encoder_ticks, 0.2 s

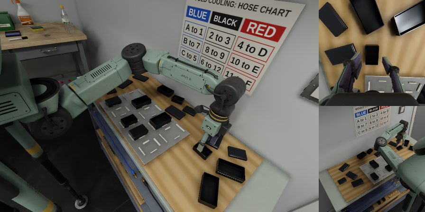R joints -8 109 89 88 -109 -91 7, 660 -336 922, 0 -1 -100, -100 -5 0, 56. Torso joints 613. Base. Camera 280 -469 1392, 51 57 -65, 78 -62 7
1953,3286,3061,3054,807,1011,2126,56,613,0,0,2048

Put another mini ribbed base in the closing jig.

1953,3287,3063,3059,811,1014,2121,56,613,0,0,2048
